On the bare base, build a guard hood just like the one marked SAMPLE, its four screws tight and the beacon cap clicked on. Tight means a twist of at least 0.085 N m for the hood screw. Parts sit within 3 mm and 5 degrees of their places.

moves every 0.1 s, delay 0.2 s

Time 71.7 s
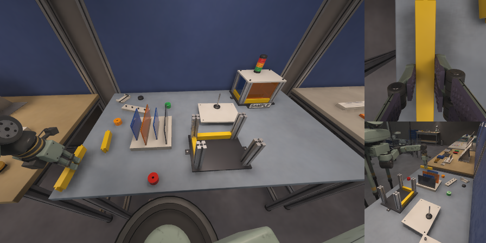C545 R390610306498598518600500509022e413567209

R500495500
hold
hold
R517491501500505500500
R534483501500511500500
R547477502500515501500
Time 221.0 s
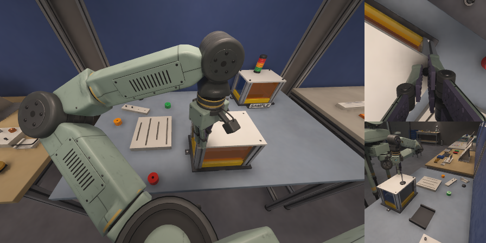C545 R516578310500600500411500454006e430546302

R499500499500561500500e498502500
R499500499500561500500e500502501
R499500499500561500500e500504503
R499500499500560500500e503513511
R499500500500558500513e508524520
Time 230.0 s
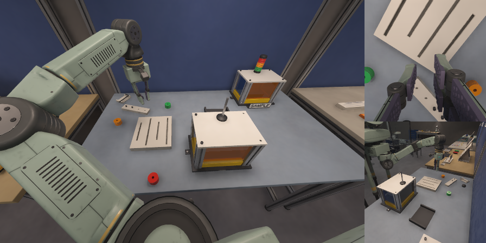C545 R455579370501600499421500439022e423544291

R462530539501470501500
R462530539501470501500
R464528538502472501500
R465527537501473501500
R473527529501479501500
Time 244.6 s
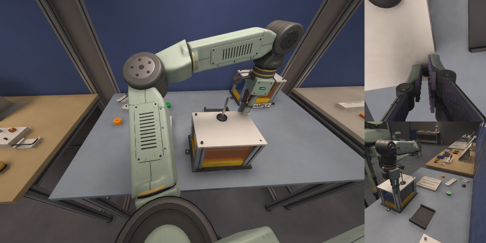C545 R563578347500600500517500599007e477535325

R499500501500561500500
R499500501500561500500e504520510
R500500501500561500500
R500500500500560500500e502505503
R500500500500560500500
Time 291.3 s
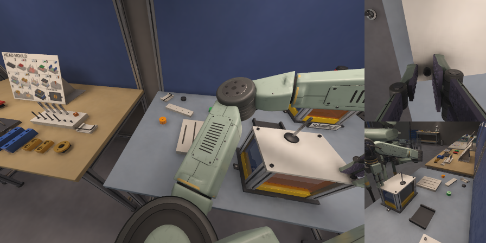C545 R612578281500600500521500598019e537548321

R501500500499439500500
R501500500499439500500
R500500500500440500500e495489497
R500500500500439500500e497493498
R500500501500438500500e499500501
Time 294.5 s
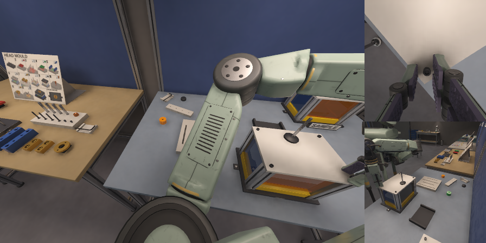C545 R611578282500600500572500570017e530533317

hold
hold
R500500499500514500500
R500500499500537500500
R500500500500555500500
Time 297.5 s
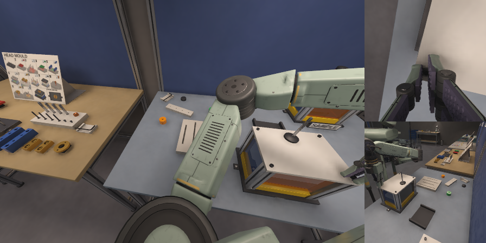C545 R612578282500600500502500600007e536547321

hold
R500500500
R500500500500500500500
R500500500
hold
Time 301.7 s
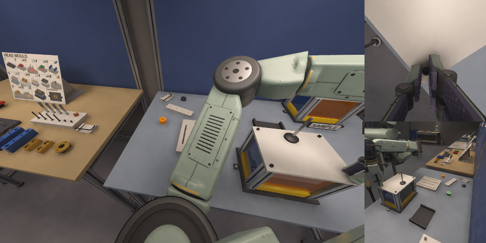C545 R612578282500600500571500570008e531535318

R500500499500505500500
R500500500500525500500e505511504
R499500500500547500500
R500499500499559500500
R500499500500561501500
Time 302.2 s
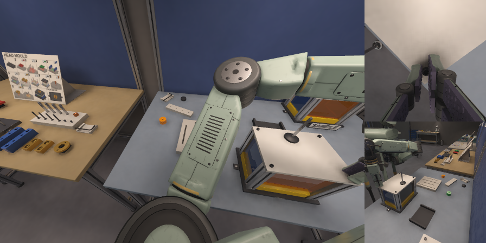C545 R612578282500600501581500559007e532537319

R500499500500561500500e509520505
R500500500500561500500
R500500500500561500500e500505502
R500500500500561500500e498498500
R500500500500560500500e498497500
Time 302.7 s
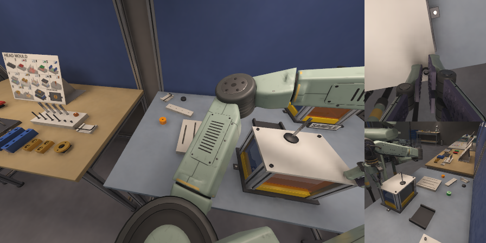C545 R611578282500600501593500464007e536547321

R500500500500560501500
R500500500500561501500e500498499
R500500500500560500500
R500500499500560500500e499499500
R500500499500561500500e501501500
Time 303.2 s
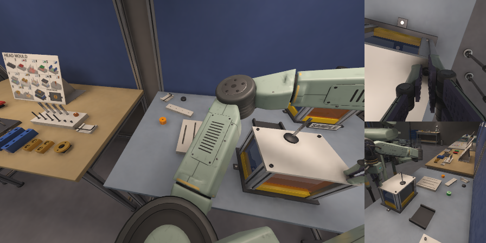C545 R612578282500600501497501400007e536546321

R500500499500561501500e501501500
R500500499500560501500e501500499
R500499499500560500500e500498499
R500499499500562500500e500498499
R500499499500562500500
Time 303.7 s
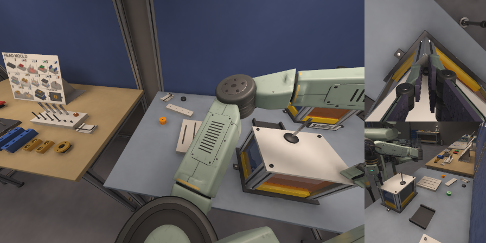C545 R612578282501600500409501458007e536546321

R500499499500561501500e501499499
R499500499500561501500
R499500499500560500500e498497500
R499500499500561500500
R499499499500562500500e499499500
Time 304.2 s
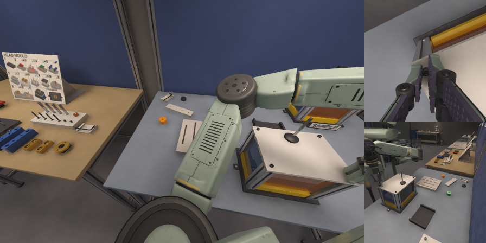C545 R612578282500600500423500564007e536547321

R499499499500561501500e500499499
R499499499500556500512
R499499499500535500500
R499499500500513500500
hold
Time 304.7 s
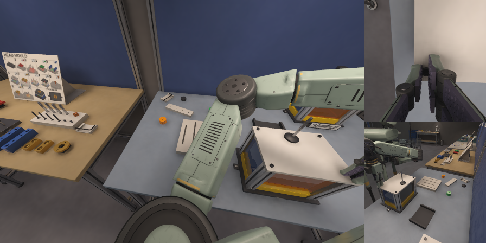C545 R612578282500600500522500597009e536547321

R500500501500500500500
hold
R500500500
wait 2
R501500500500476500500
R502500500500451500500
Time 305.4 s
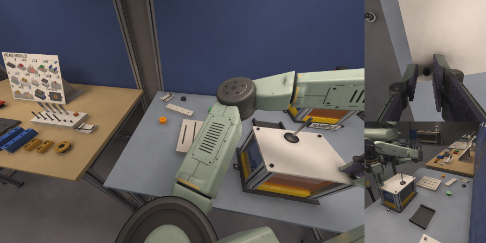C545 R611578282500600500534500594020e537548322

R501500501500441500500
R501500501499441500500
R501500501499441500500
R500500502500440500500
R499500501500441500500e494490498
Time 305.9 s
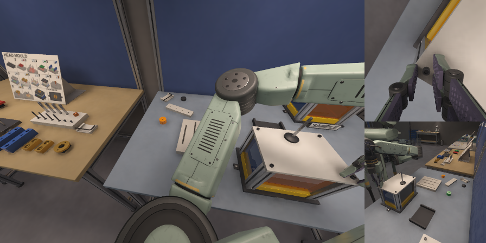C545 R612578282500600499448500585019e534542320

R499500501500440500500e495493499
R500500501500440500500e498500501
R499500501500441500500e499501501
R499500501500440500500e499503502
R498500501500440500500e497499501
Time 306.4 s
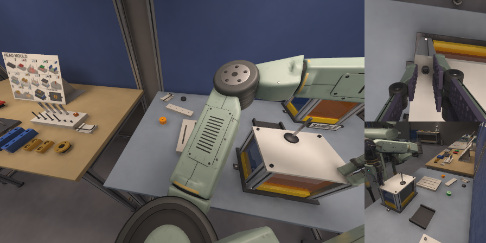C545 R612578283500600500400500493020e532537319

R498500499500439500500e498500501
R497500499500440500500e499502502
R498500498500440500500e499500501
R499500498500441500500e499499500
R500500498500441500500e500497498
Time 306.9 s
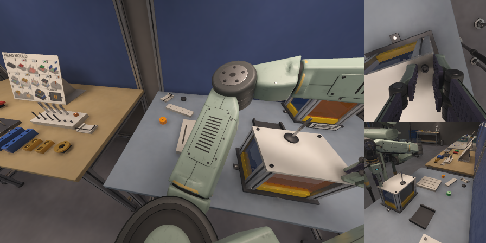C545 R611578282500600500462500408019e531538320

R500500497500439500500e502502500
R500500497500441500500e501498498
R501501497500444500500e503502499
R501500499500464500500e504505501
hold
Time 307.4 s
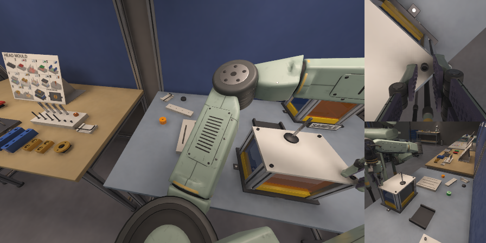C545 R611578281500600500555500417020e531537319

hold
hold
R500500499500500500500
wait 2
R499500500
R499500499500500500481
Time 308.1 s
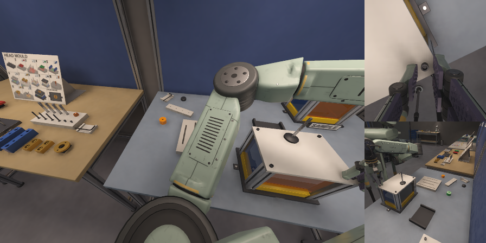C545 R611578281500600500579500439020e532538319

hold
R500500500
hold
hold
hold
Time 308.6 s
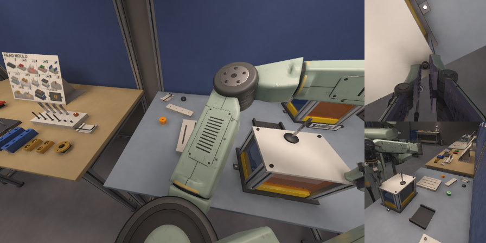C545 R611578280500600500579500438010e532538319

R500500501500513500500
R499500502500536500500
R499500503500552500500
R500500503500558500500
R500500504500559500500
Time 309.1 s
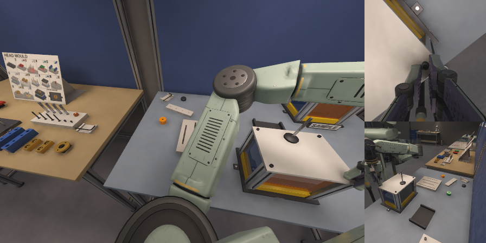C545 R610578281500600500555500416009e533540320

R501500503500559500500e501507502
R501500503500558500500
R502500502500559499500e499499500
R502500501500559499500
R503500500500558500500e501498499
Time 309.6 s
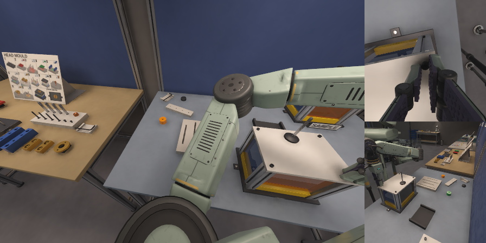C545 R610578283500600500453500412009e534546322

R503500499500558500500e503498498
R503500499500558500500e502500499
R503500498499560500500e502500499
R503500497499560500500
R502500496500558500500e502498498
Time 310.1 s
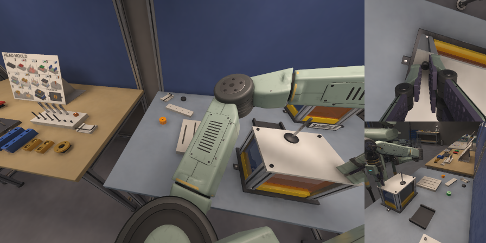C545 R612578284501600500400501499009e535546322

R502500497500558500500e503499498
R501501497500559501500e502497497
R501501497500558501500e503500498
R500501497500545500514
R500501499500523500510
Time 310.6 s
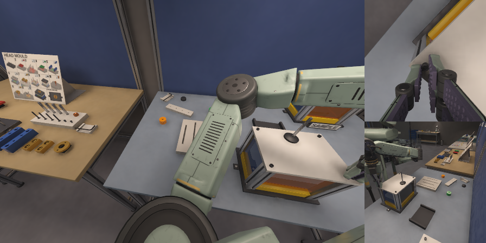C545 R613578283500600499452500588008e536546321

hold
hold
hold
hold
R500501500500500500481
R501501500
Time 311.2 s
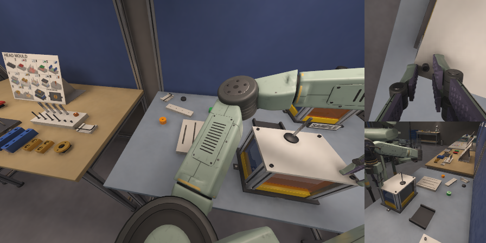C545 R613578282500600500481500598019e537547321

hold
hold
hold
hold
R501500499500509500500
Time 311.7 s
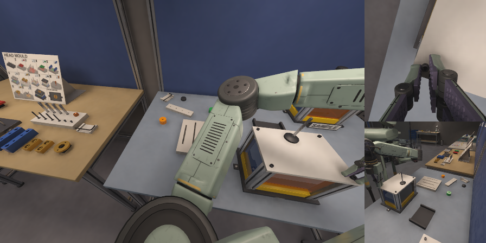C545 R613578282500600500481500598010e537547321

R501500498500526500500
R501500497500538500500
R500500497500542499500e499498500
R500500498499533499515
R500500499499516500510e497496500
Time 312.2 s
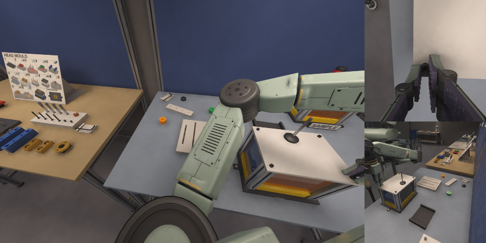C545 R613578282499600500521500598009e539549321

hold
hold
hold
hold
R490492506500493500493
R478486513498484500500
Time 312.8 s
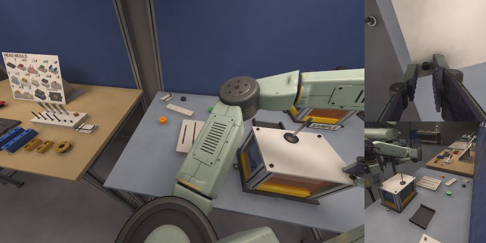C545 R613578281500600500542501591019e538547321

R463487521497473499500
R452494528496465499500
R446498532495462500500
R445499532494461500500
R445500533495460500500
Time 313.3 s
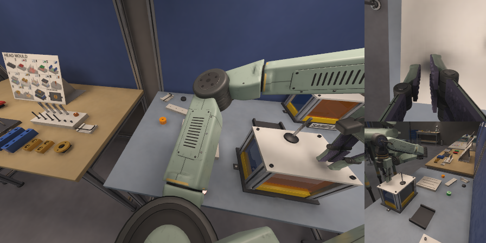C545 R596574291502600496500504600012e521545327

R446501533495461499500
R448500536496461498500
R451499541497460498500
R453497545498460497500
R457496545500462496500
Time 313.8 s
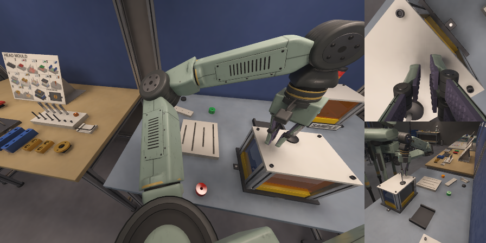C545 R571574307510599491440513579012e483548332

R457497549501460495500
R457499550501460495500e449500474
R457500551501460495500
R458499548502462495500
R458499548502462495500
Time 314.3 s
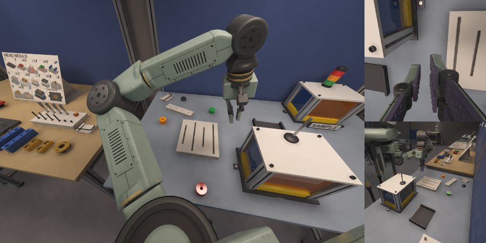C545 R544573335523597504403522511012e451550321

R457499548501462495500
R458500549501461495500
R459501549502460496500
R461501548502461496500
R461503548502462495500
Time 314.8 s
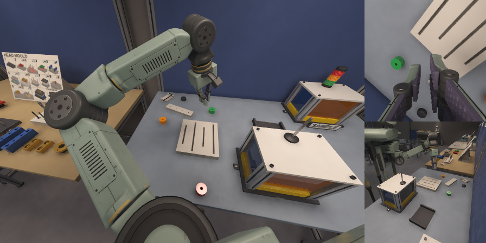C545 R521572361522595522422531445012e435549309

R462508550503461496500
R464514552504461497500
R470520552504462499500
R473526553504462500500
R477530552505464501500
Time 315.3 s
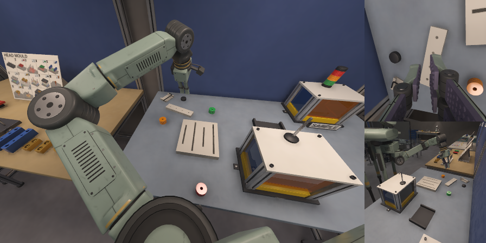C545 R501577387507593537479538410012e433546305

R478531550505466502500
R479532551505465502500
R481532550505466502500
R482535550505466502500
R484536548505467502500
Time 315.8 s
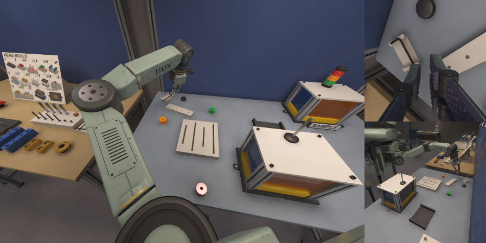C545 R488593415480590539538544419012e445548317

R488535538505474502500
R492529524504483502500
R496517512502492502500
R500506504501498501500
hold
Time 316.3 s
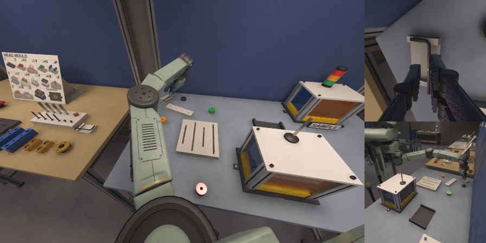C545 R479610434461587530569549448012e468559331

R502500500
R501502501
R498508501500501500500
R495515500500502500500
R493517501
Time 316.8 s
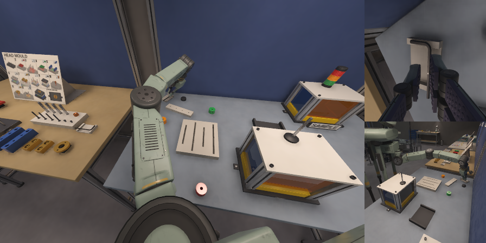C545 R479611434460587530569550448012e470560332

R494514503
R497509502
R499505501500500500488
hold
R501501500
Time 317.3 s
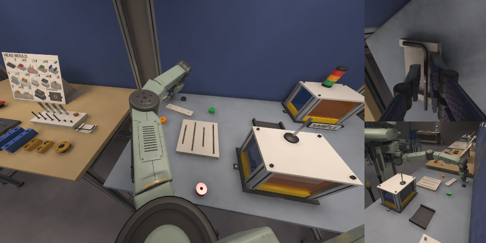C545 R477618435461587531568550447012e467564332

R501501500
R501499500
R500486501
R500473502
R500477501
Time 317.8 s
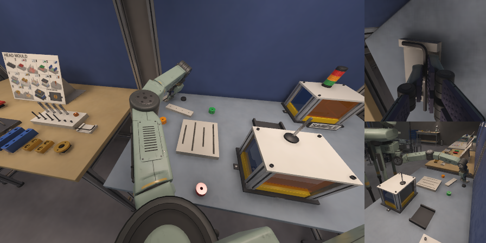C545 R477617435461587531568550447005e468564332

hold
R499500500
hold
hold
hold
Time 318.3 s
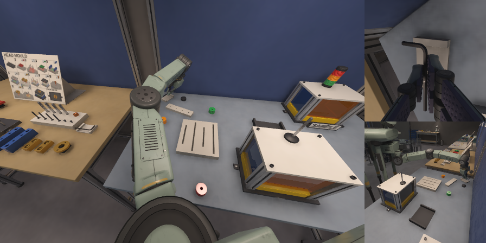C545 R477610436461587531568550447005e469561332

R507496486497501497500
R516491470493502494500
R523487456489503492500e477490489
R527486449487504490500
R528486446486504489500
R528485444485503489500
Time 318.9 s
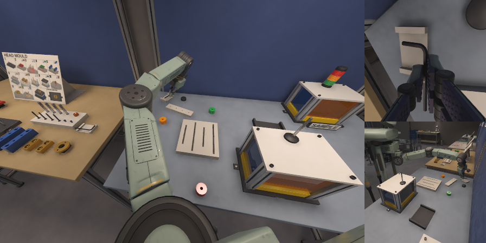C545 R483607425468591525570541441005e462557329

R529486444485503489500
R530486445485504490500
R530485444485504490500
R530484444485504489500e490489490
R531484445486504489500e491490491
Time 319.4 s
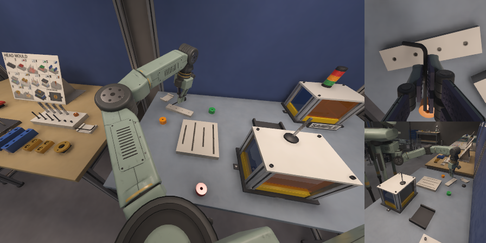C545 R498600396486599504570512430005e452554323

R530484446486503489500e492497494
R529484446485503489500
R527484446485504489500
R527483445486504490500
R526483445486504490500e493495493
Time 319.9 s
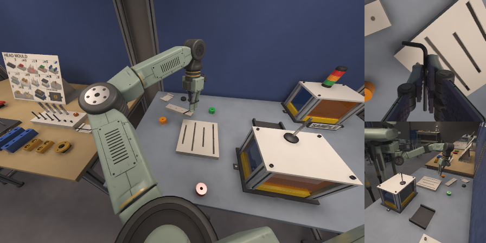C545 R513592367505598480565482426005e446551319

R527483445485504489500e494493493
R528483446485504489500e495501497
R528483447486504489500
R527483447486504489500
R527483447486503489500
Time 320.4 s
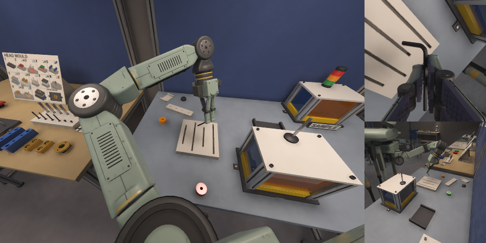C545 R527583339520588457553453429005e443550316

R527483447486503489500
R528482447486504489500
R530482446486504489500
R530483446486504490500e507513509
R526485450487503490500e507513508
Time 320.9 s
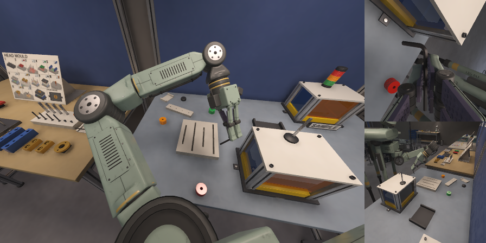C545 R542574311531571436538429440005e442557318

R518493465490502492500
R511501478493501495500
R505504490
R502502498499500499500
hold
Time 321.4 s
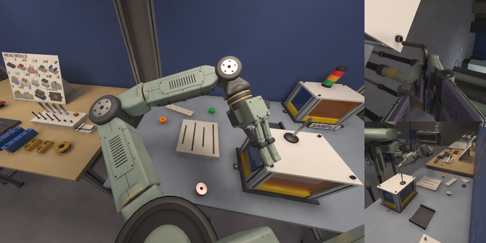C545 R553569289536552423524415453005e446563322

hold
hold
R500503501
R500505502
R501504501
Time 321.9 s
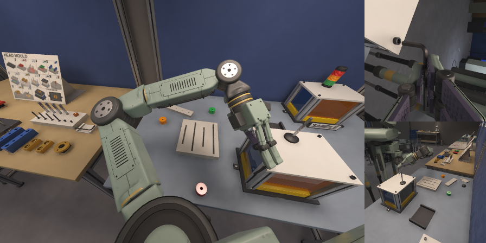C545 R554570289536551422523414454005e446564322

R501502499
R501502497500498500500
R500502497500497500500
R500502499500501500500
R499502501500507500500
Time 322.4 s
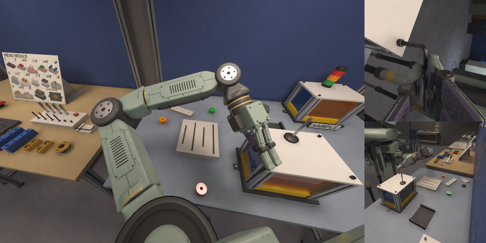C545 R554572288538551423524414455005e445565322

R500503500499505501500
R500503499499499501500
hold
hold
hold
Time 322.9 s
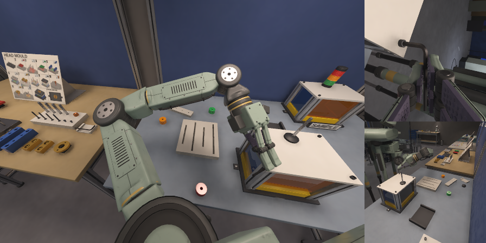C545 R554572288537551422522414454005e446566323

R500501502499508500500
R501501504498516500500
R501501505498520500500
R501501505499521500500
R501501505500520500500
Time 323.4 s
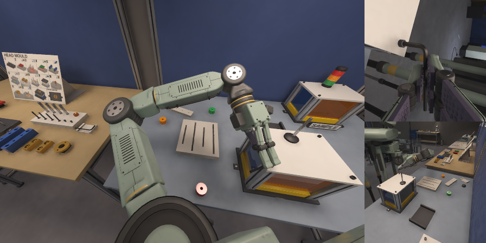C545 R554572290525549416516413454005e451567326

R502501505501520499500
R503501505501521499500
R503501504500519499500
R503501502500513499500
hold
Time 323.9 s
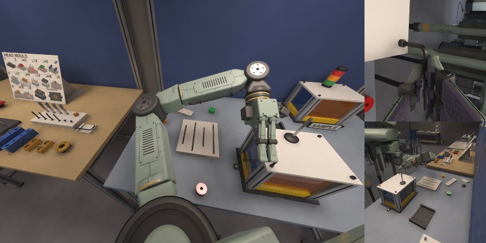C545 R555572293493549413498413451005e471568334

R501500499501498499500
R500500498500493499500e487498497
R500497498500494499500
R501493499
R501491499
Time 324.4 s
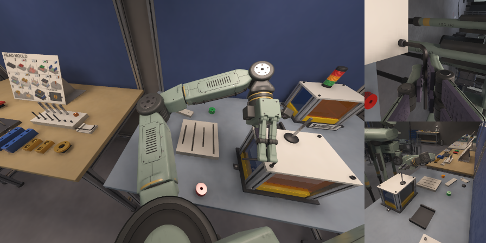C545 R555573293492549413498413451005e474568335

R500491500
R499494500
hold
hold
hold
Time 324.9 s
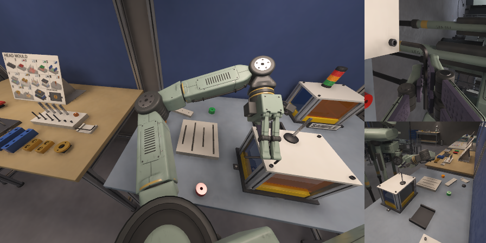C545 R555569293493549413497413451005e474566334

R503500505500490500500
R506499510500478500500
R509499516499467500500e450495482
R511498520499459500500e441492474
R513498523500453501500
R513497525500450501500
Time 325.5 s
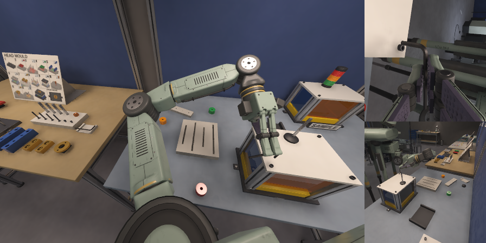C545 R557569296517549414511413453005e462565331

R513497526500450500500
R512497526500451500500
R510498525500453500500
R508499521500460500500
R505504516500470500500
